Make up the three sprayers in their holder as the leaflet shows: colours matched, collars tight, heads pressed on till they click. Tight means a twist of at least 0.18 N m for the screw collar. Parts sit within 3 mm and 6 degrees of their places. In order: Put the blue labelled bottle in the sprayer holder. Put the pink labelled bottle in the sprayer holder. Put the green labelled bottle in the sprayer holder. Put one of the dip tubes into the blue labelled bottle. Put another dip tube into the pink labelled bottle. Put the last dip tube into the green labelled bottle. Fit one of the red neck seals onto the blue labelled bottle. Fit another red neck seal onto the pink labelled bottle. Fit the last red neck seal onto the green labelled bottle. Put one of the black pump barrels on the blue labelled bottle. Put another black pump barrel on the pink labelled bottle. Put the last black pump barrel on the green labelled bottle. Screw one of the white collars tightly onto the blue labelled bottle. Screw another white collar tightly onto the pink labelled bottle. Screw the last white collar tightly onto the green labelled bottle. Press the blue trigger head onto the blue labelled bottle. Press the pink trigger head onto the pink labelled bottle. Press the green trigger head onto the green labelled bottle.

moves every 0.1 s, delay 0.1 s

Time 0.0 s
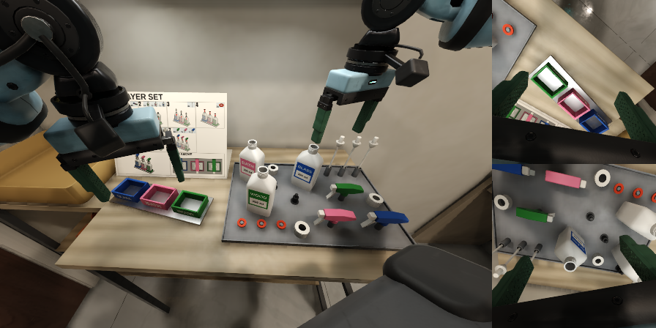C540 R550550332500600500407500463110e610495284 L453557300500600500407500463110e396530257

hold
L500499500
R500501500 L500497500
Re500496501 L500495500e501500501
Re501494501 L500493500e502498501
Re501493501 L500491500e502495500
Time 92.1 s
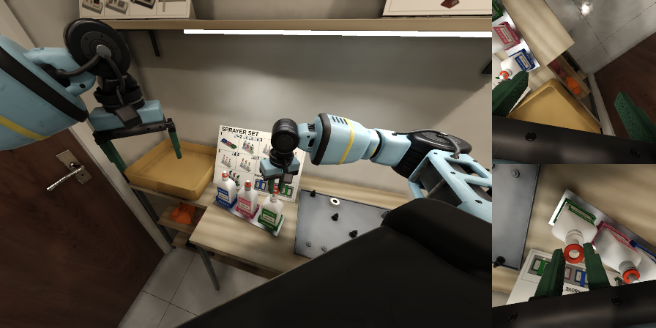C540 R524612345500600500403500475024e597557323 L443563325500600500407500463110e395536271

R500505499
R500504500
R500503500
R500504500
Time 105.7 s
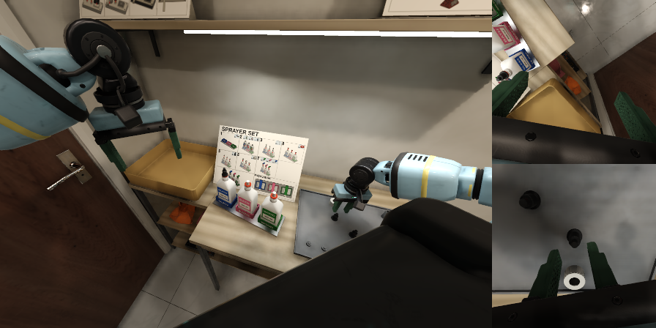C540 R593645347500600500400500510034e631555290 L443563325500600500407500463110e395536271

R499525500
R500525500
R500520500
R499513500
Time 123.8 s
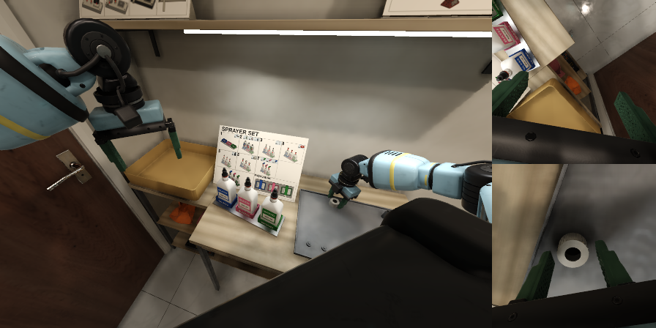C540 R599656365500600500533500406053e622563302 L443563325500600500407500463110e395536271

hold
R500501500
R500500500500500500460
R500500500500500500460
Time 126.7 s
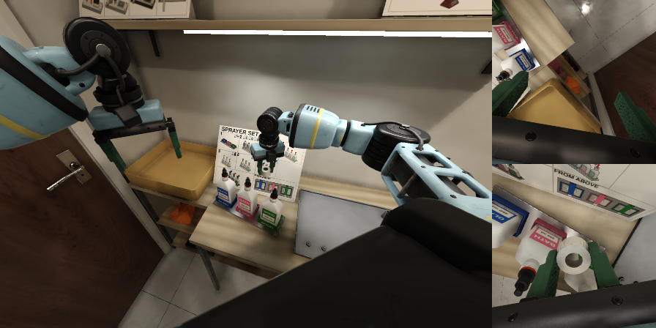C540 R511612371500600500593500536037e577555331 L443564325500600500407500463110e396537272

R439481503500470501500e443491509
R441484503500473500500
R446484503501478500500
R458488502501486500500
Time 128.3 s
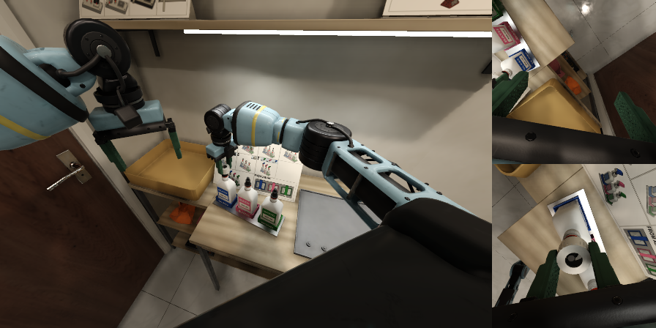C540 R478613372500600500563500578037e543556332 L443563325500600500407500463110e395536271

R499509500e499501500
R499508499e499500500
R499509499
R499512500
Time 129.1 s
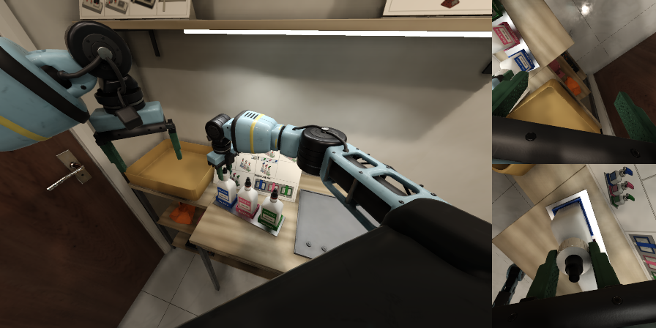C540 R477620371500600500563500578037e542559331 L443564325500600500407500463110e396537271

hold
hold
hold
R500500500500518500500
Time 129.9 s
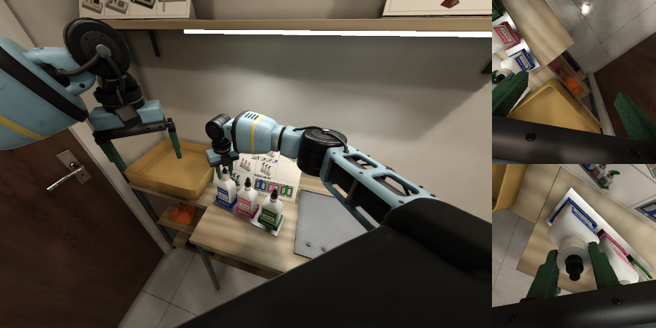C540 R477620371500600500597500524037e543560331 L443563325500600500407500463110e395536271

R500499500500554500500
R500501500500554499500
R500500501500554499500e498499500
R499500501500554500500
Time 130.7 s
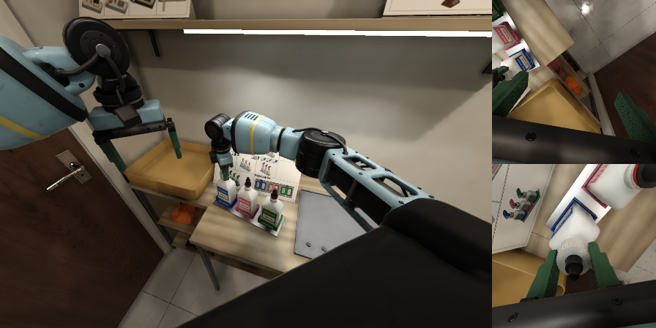C540 R477619371500600500527500404037e542561331 L443563325500600500407500463110e395536271

R501500501501554500500
R501502500501554499500
R501501501500554500500e501501501
R501500500500554500500
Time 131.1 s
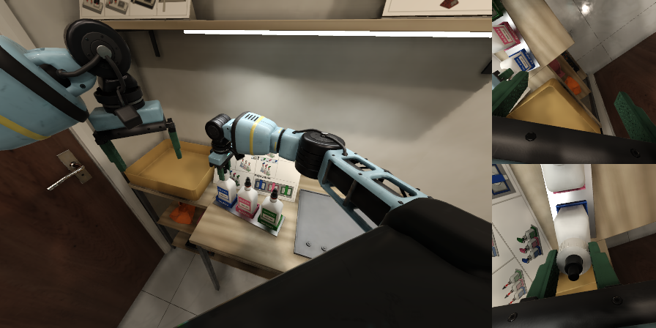C540 R477620372500600500449500414037e542562331 L443563325500600500407500463110e395536272

R501499500500554499500
R500499499501554499500
R500500499501553499500e500501499
R501500500500553500500
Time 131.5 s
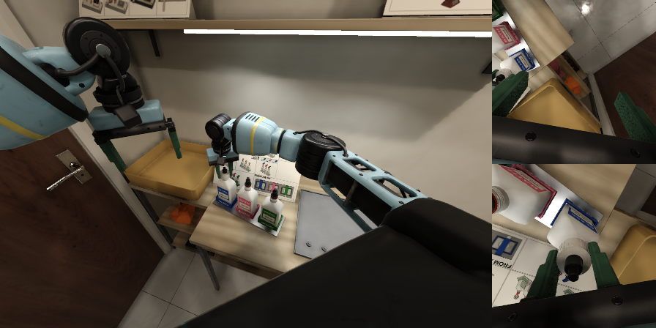C540 R477619371500600500402500479037e543563331 L443563325500600500407500463110e396536271

R501500500500554500500
R501501500500554499500e499501500
R500500500500554499500
R500500500500553500500
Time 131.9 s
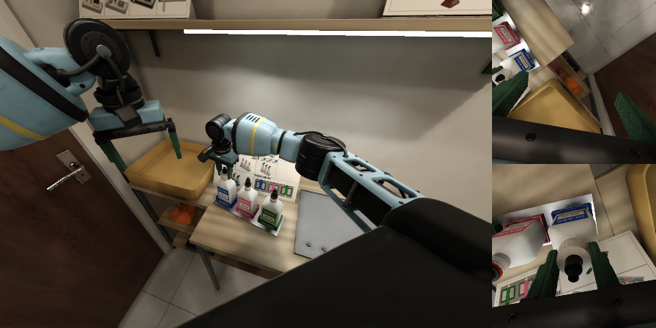C540 R477620371500600500418500557037e543563331 L443563325500600500407500463110e396536271

R500500499500553500500
R501501499500554500500e499501499
R501501500500552499500
R501500500499543499500
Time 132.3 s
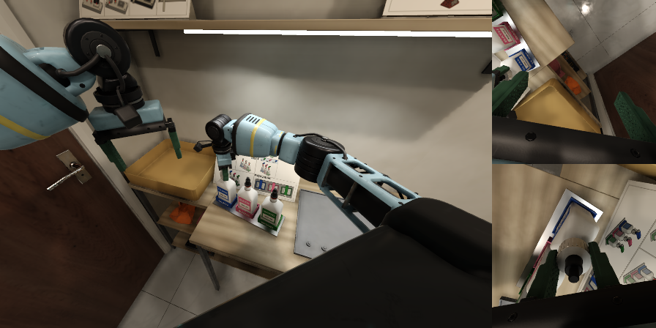C540 R477620372500600500485500599037e543565331 L443563325500600500407500463110e395537272

R500501499500532500500
R500500500500517500500
hold
R500499500500501500500
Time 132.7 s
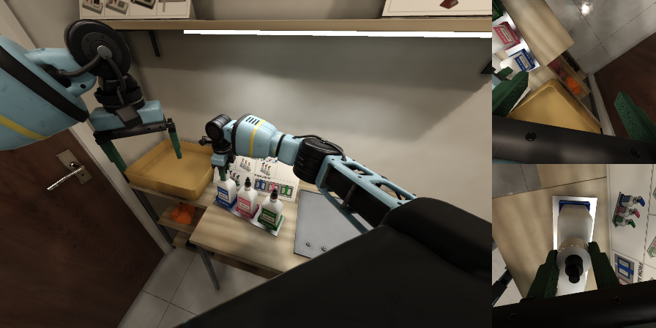C540 R477620372500600500524500597037e542566330 L443564325500600500407500463110e395536272

hold
hold
R500500500500500500515
R500500500500500500510
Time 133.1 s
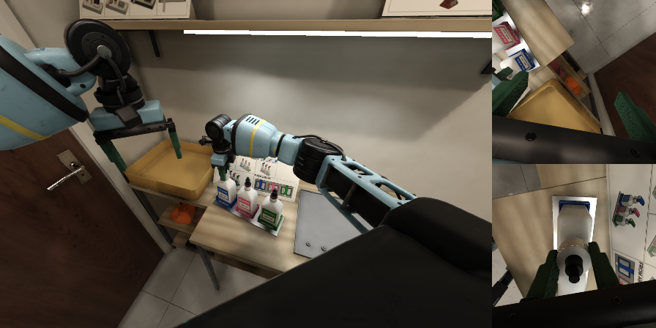C540 R477620372500600500525500597037e542566330 L443563325500600500407500463110e395536272

hold
hold
R500500500500497500500
R500500500500482500500
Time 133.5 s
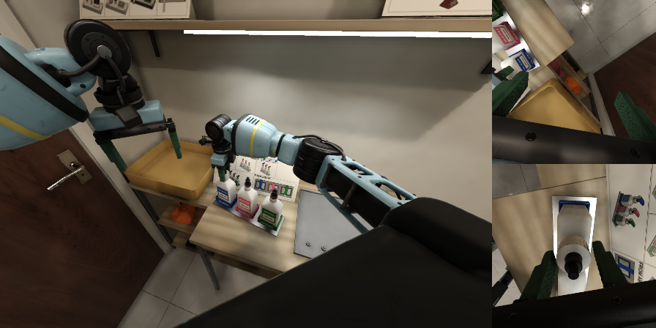C540 R477620372500600500524500597047e542566330 L443563326500600500407500463110e395536272

R500500500500465500500e501496502
R500500500500454500500
R500501500500449500500
R499500500500447500500
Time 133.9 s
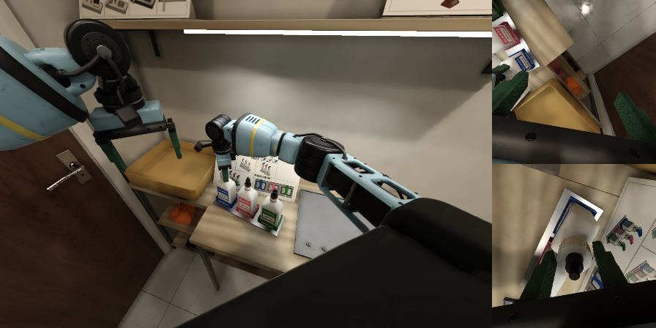C540 R477620371500600500469500595047e542565330 L443563325500600500407500463110e395536271

R499500500500446500500e499495501
R499500500499446500500
R500500500499446500500
R500501499500446500500
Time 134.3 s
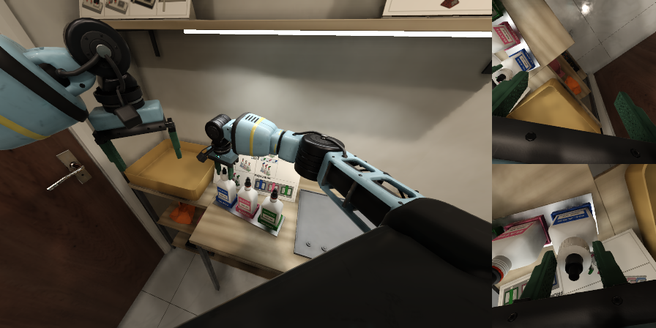C540 R477620371500600500406500533047e542563331 L443563325500600500407500463110e395536271

R500500500500447500500
R501500500500447500500e501495501
R501500500500446500500
R500500500500446500500
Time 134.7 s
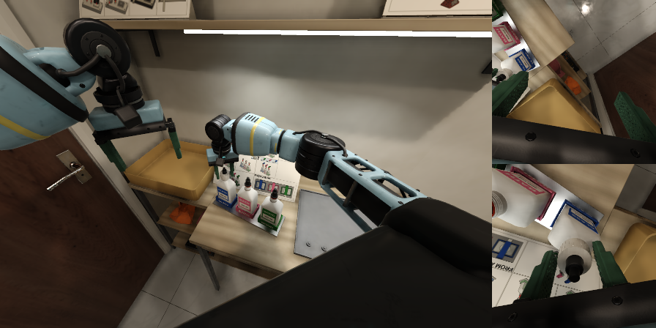C540 R477620371500600500411500454047e543562331 L443563325500600500407500463110e395536271

R500500500500446500500
R500500500500446500500
R500500500500447500500e500495501
R499500500500447500500
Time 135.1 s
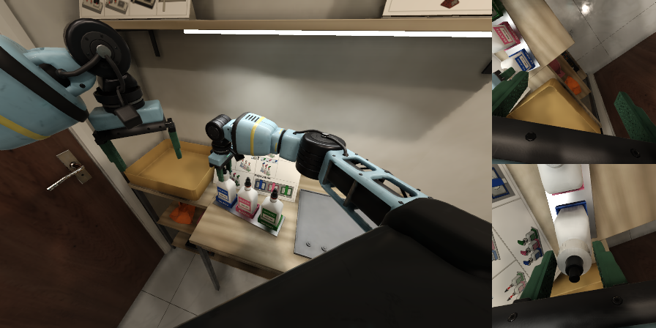C540 R477620371500600500464500407047e543562331 L443563325500600500407500463110e395536271

R500499500500446500500
R500500500500446500500
R500500500500447500500
R500500500500447500500e500496500
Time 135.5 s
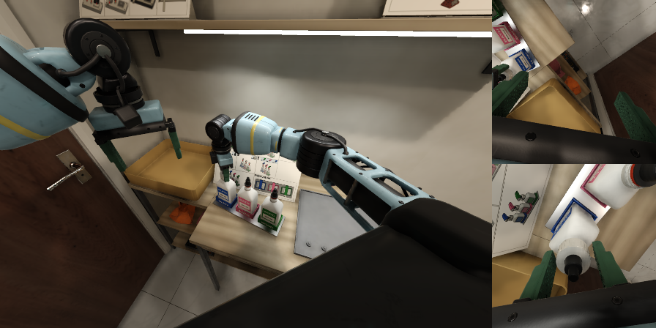C540 R477620371500600500543500410047e543561331 L443563325500600500407500463110e395536271

R500500500500446500500
R500499501500446500500
R500501500500446500500
R500500500500446500500e500497501
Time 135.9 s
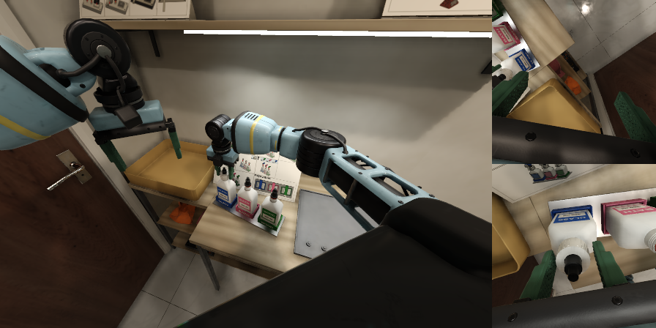C540 R477620372500600500595500469047e542560331 L443563325500600500407500463110e395536272

R500500500500446500500
R500499501500446500500
R499500500500449500500
R499500499500457500500
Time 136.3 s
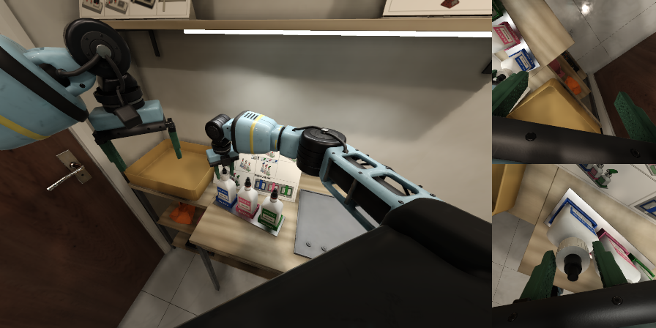C540 R477620372500600500588500548047e542560331 L443563325500600500407500463110e395536271

R499501499500468500460e501497500
R500500500500483500460
R500500500500495500460
hold
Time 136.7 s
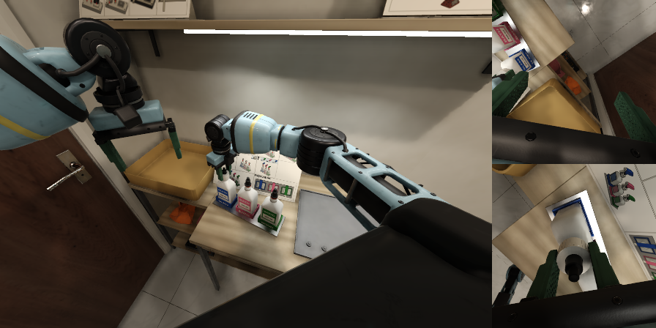C540 R477620371500600500562500578036e542559331 L443563325500600500407500463110e395536271

R500500500500503500500
R501500500500518500500
R501500500500535500500
R501499500500546500500
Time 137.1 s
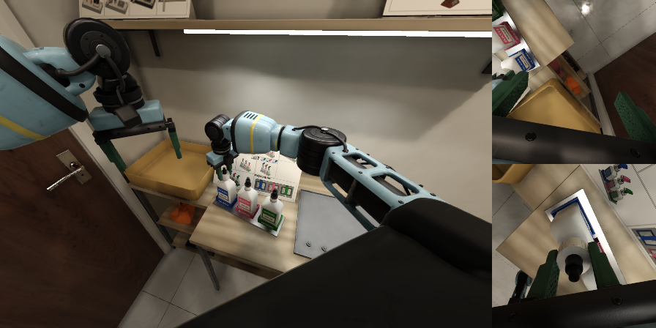C540 R477620371500600500576500565036e542559331 L443563325500600500407500463110e396536271

R501499500500552500500e501499500
R501499499500554500500
R500499499500554500500
R500501500500553499500
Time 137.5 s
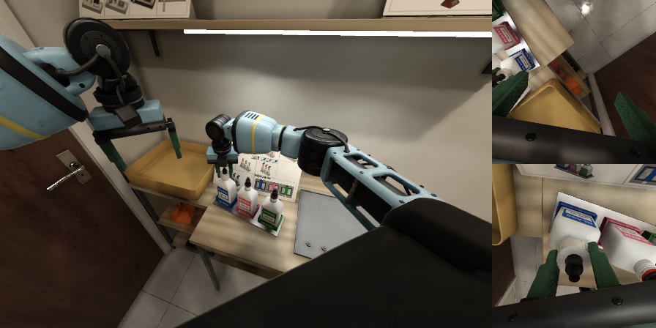C540 R477620371499600500600501493036e543560331 L443563325500600500407500463110e395536271

R500501500499553499500e497500500
R500501500499554500500
R500500500500554500500
R500500500500553500500
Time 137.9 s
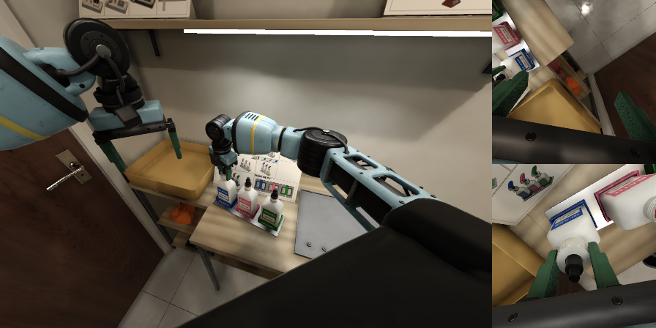C540 R477620371500600500563500422036e543560331 L443563325500600500407500463110e396536271

R501500500500553500500e498499499
R501500500499554499500
R501500500499554499500
R500502499500554500500
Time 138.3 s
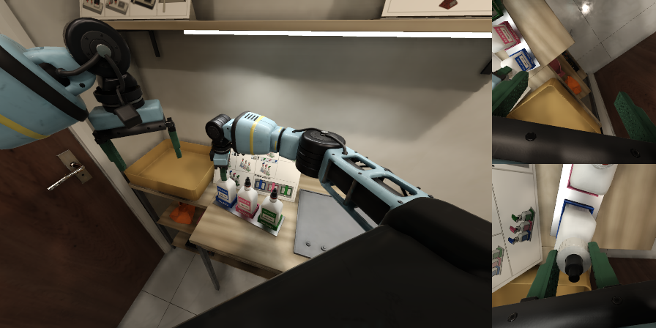C540 R477621372500600500476500403036e542562331 L443564326500600500407500463110e395537272

R500501500500553500500e501501501
R500500500500553500500
R500500500500554500500
R500500500500554500500
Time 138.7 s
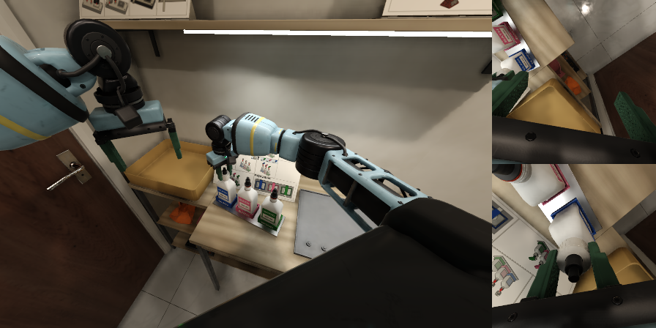C540 R477621371500600500419500442036e542562331 L443563325500600500407500463110e395536272

R500500500500554500500e499500500
R500500500500554500500
R500500501500553500500
R500500501500554500500
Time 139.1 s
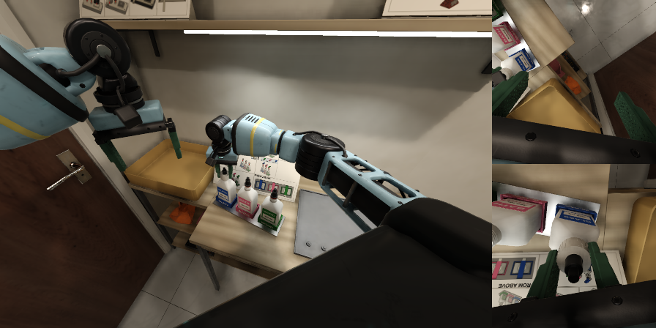C540 R477621372500600500405500530036e542564331 L443563325500600500407500463110e395536272

R500500500500554499500e500501500
R501500500500554499500
R501500500500553500500
R501500500500553500500
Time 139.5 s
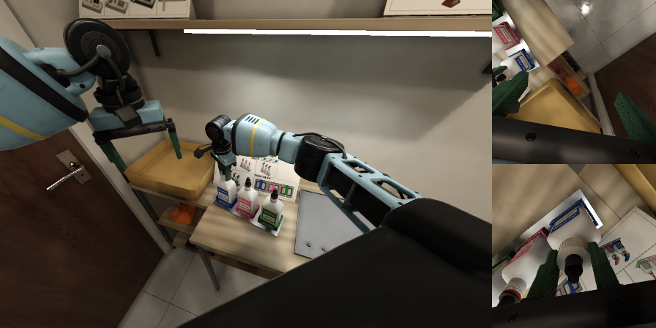C540 R477620371500600500448500585036e542564330 L443563325500600500407500463110e396536271

R501500500500552499500e499500499
R500500500500544499500
R500500500500532499500
R501500500500517500500
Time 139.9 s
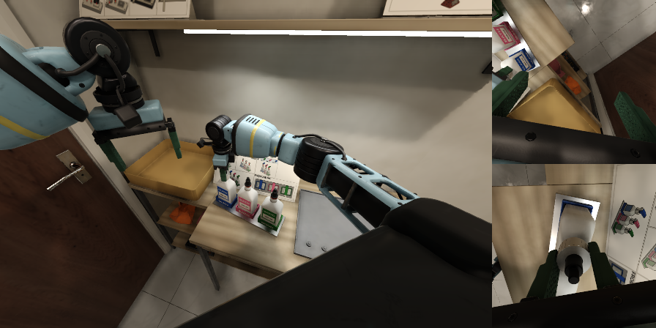C540 R477621372500600500515500599036e542565330 L443563325500600500407500463110e396536271

R501500500500505500500
hold
hold
R500500500500500499515
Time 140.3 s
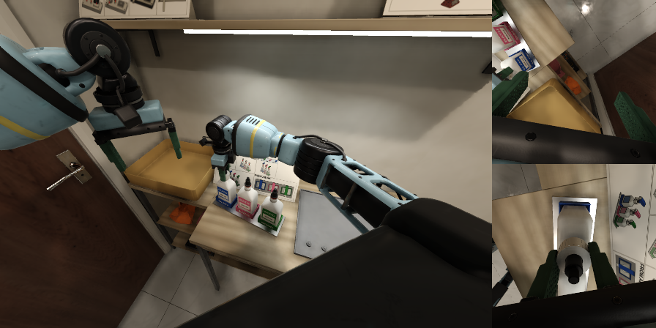C540 R477621371500600500525500597036e542566330 L443563325500600500407500463110e395536271

R500500500500500499510
hold
hold
R500500500500497500500
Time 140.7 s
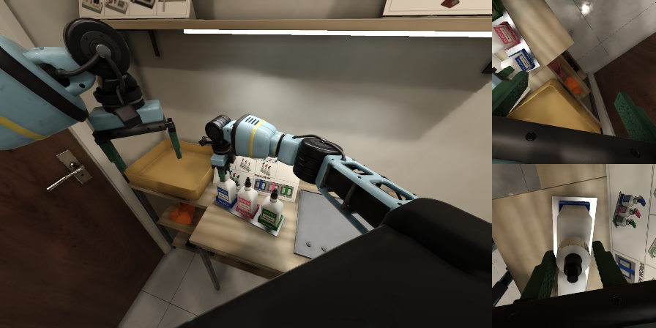C540 R477621372500600500525500597046e542566330 L443563325500600500407500463110e395536271

R500500500500484500500
R500500500500469501500
R500500499500460501500
R500500499500455500500e501495501
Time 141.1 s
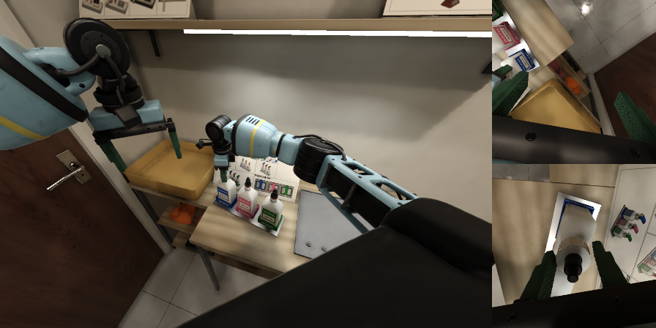C540 R477621372500600500493500600046e542566330 L443563325500600500407500463110e396536271

R500500500500453500500
R500499501500453500500
R501500500500453500500
R500500500500455500500
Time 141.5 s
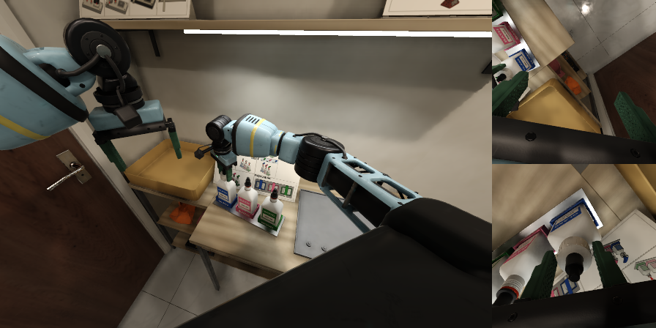C540 R477621371500600500429500571046e542564330 L443563325500600500407500463110e396536271

R500500500500462500500e500496501
R499500500500472500460
R500500501500485500460
R500500500500496500460
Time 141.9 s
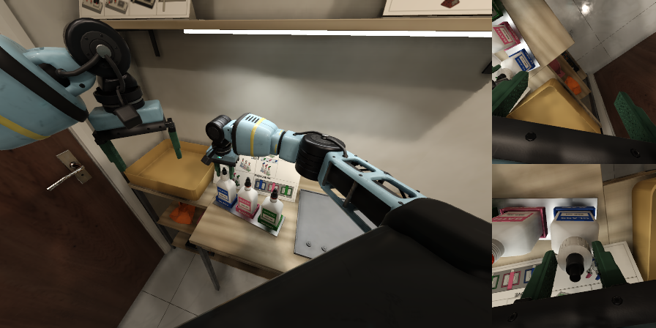C540 R477621372500600500404500527038e543563331 L443563325500600500407500463110e396536271

R500500500500500500490
R500500500500503500490
R500500500500516500490
R499500500500531500500
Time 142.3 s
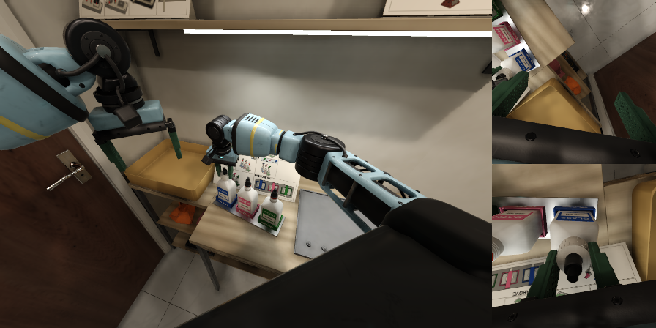C540 R477621372500600500405500530037e542563331 L443563325500600500407500463110e395536271

R499500500500542500500
R500500500500545500500e500500500
R500500500500541500500
R500500500500535500500
